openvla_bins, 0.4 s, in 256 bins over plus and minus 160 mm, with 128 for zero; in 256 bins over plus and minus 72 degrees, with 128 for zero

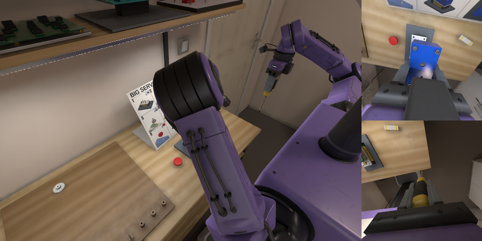R 384 -145 723, -1 73 68, 73 -46 50, 30. L 86 2 713, 0 73 68, 67 -50 55, 57. Base. Camera 1523, 1 -73 -68

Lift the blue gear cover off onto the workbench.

128 128 128 128 128 128 55 148 109 149 128 128 128 129 128 128 128
